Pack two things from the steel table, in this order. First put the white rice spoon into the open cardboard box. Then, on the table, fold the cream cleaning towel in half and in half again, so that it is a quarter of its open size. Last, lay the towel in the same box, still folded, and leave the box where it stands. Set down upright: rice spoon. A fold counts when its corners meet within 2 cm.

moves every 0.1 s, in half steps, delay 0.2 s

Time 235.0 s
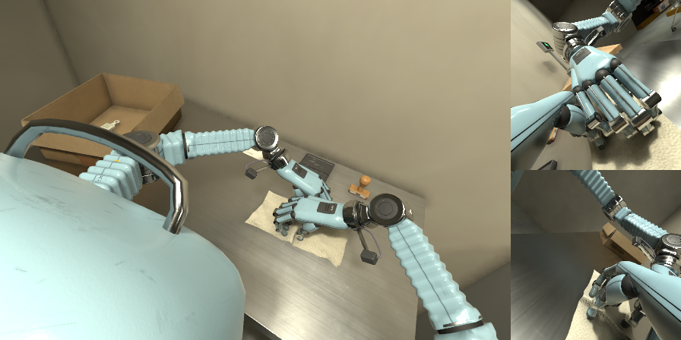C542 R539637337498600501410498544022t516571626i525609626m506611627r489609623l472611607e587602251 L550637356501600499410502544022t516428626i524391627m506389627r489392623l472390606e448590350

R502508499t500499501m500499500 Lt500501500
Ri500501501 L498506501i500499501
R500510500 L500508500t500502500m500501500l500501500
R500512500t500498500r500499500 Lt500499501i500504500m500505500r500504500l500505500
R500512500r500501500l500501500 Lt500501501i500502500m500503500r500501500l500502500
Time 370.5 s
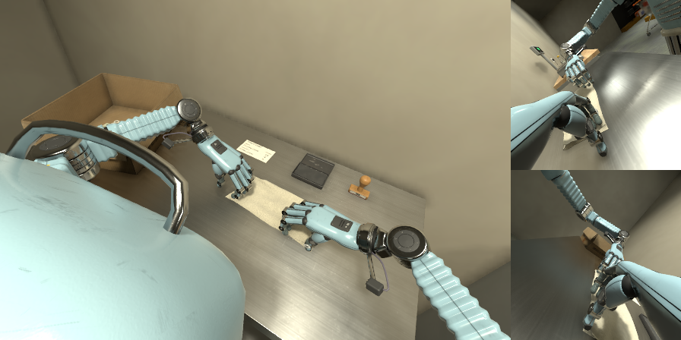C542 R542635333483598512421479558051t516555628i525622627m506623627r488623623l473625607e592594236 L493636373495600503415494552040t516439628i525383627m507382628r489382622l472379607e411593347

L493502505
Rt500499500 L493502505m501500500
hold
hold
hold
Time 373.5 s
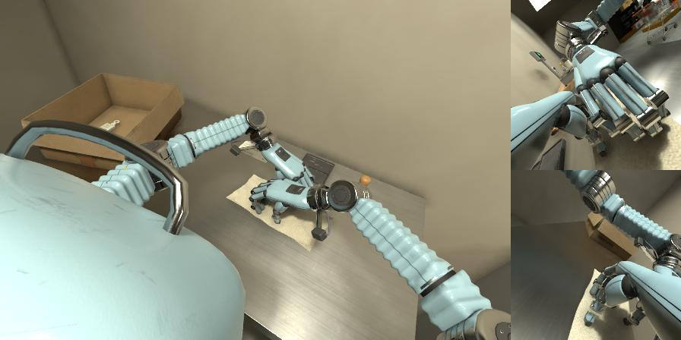C542 R524637352499600501420498559040t516561627i525617627m507618627r488618623l473621606e584588263 L539636369502600499420502559040t516439628i525383627m507383627r489382622l472379607e454594348

L499504503
L500506500
hold
R499508498r500496500l500497500 Lt501501500r500503500l500504500
Rt500503500i500498500m500499500r500494500l500494500 L501506502t501498500i500502500m500501500r500506500l500506500
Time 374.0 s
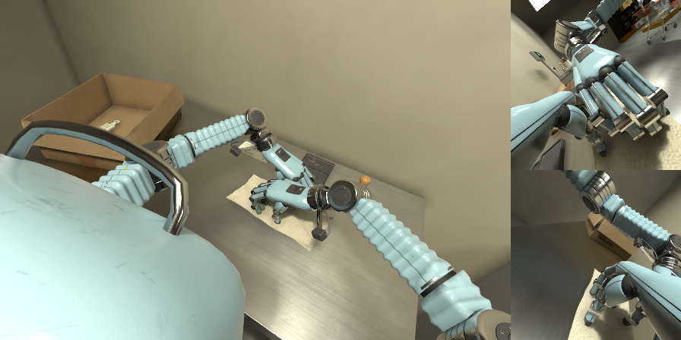C542 R524637352499600501420498559040t516561627i525617627m507618627r488618623l473621606e584588263 L539637369502600499420502559040t516439627i525383627m507383627r489382622l472379607e454595348

Rt500506500i500496500m500498500 Lt501495500i500504500m500502500
Rt500508500i500495500m500497500 L498508501t500493499i500505499m500503500
Rt500507499i500495500m500497500r500498500l500498500 Lt500493499i500505499m500503500r500502500l501501500
Rt500508499i500493500m500494500r500494500l500495500 Lt500491499i500508500m500507500r500505500l501505500
Rt501506499l500495500 Lt500493499r500506500l500506500
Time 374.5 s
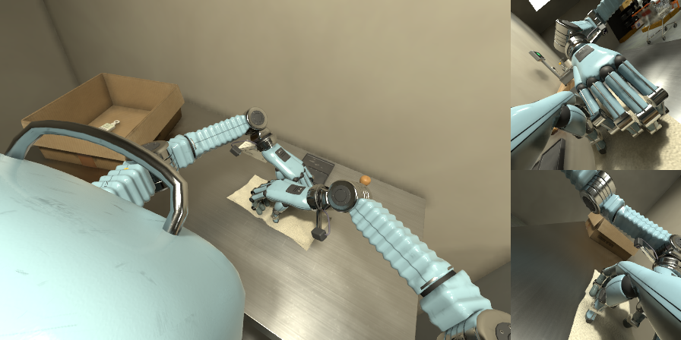C542 R524637352499600501420499559031t516567627i525613627m506615627r489612623l473615606e584588263 L539637369501600499420502559032t516434627i525387627m507385627r489388622l472385606e455595348

R502510499t501506499i500495500m500495500r500495500l500495500 Lt500494499i500505500m500505500r500506500l500506500
Ri500496500m500497500r500497500l500496500 Lt500496499i500504500m500504500r500504500l500505500
Rt500504500m500497499r500497500 L500508500t500496500r500503500
Rt500503501i500497501l500498500 Lt500497501i499503500m500502500r500502500
Rt500502500i500498500m500498500 L498508501m500502500r500502500l500502500
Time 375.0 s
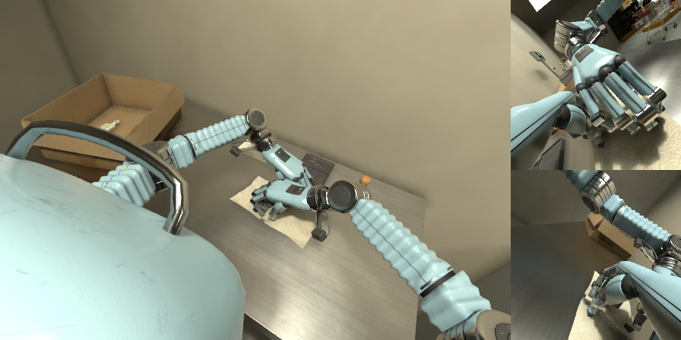C542 R524637352499600501420498559014t517576626i525605626m506608627r489605623l473607606e584589263 L539637369502600499420502559014t516425626i525395626m507393627r489396622l473393606e455595348

Rt500501498r500499500l500499500 Lt500497498i500505500m500506500r500504500l500504500
Rt500504498i499494500m500494501r500494500l500494500 Lt500505501i501500500m500500501r500503500l500502500
Rm500495500 Lt501502499i500502500m500501500l500502500
Rt500502500i500496500 Lt501497498i499506500m500503500r500504500l500504500
Lt501497498i500505499
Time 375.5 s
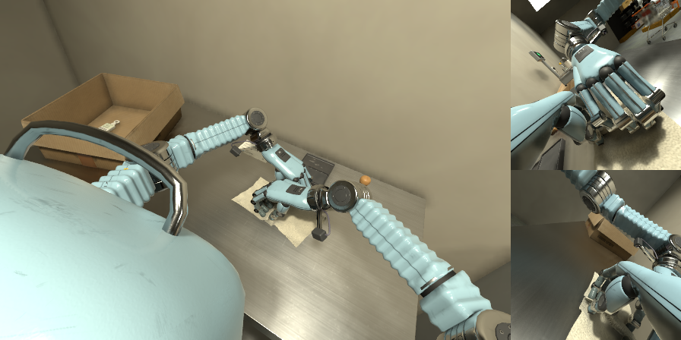C542 R524637352499600501420499559007t517579625i524602626m506603627r489600623l472603606e584589263 L539637369502600499420502559010t516423626i525398627m507396627r489400623l472397607e455595348

Rt500499500i500499500 Li500504500
Rt500501500r500499500l500499500 Lt500498500i500503500m500502500
Rt500503499i500497500m500498500 Lt500496499i499504499m500503499r500501500l500501500
Rt500504499 Li499504499
Ri500496500 Lr500501500
Rt500504499
Rm500498499r500499499
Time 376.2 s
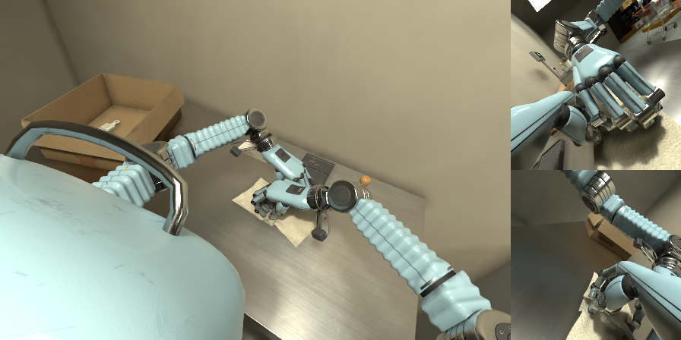C542 R524637352499600501420498559004t516580625i525600627m506601627r489598623l472600606e584589263 L539637369502600498420502559004t517421625i524401626m507399627r489404623l472402607e455595348

R499512498t501504498
Rt501506498i499495499m500496499r500497500l500498500
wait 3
R501508497498496501500 L499506503501496502500
R503504497497492499500l500499500 L497502503501492502500
R503502497497492499500 L497500503501492502500
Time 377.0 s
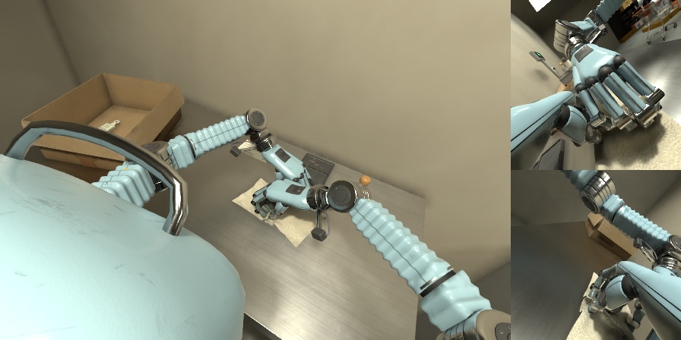C542 R524637352499600501420498559002t516581626i525599627m507600627r489596623l472598606e584589263 L539637369502600498420502559004t517421625i524401626m507399627r489404623l472402607e455595348

R503500497499492498500 L497496503503492501500
R502496495500492500500 L496494502503492501500
R502490495500492500500 L496490502501492502500
R503484497499492498500 L496482502500492500500
R502480499499492498500m500497500r500498499 L498478501500492500500
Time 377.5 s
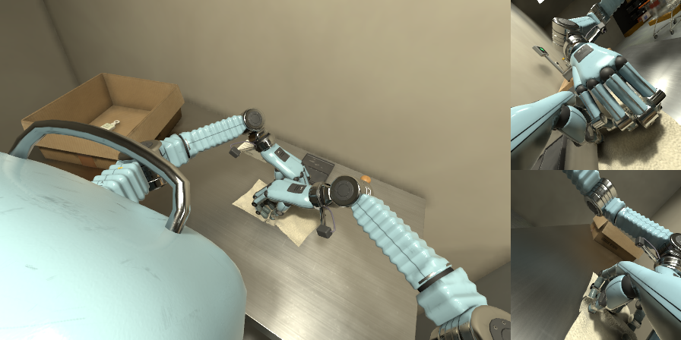C542 R524636351499600500415499553002t516581626i525598627m507600627r489595623l472597606e583589264 L538636370500600500416500554003t517420625i524402626m507400627r489405623l472402607e450595349

R499484498 L497486499
Rt501506498
Ri499495499r500499500l500499500 L500500500
Rm500497499
R500496500 L500496500
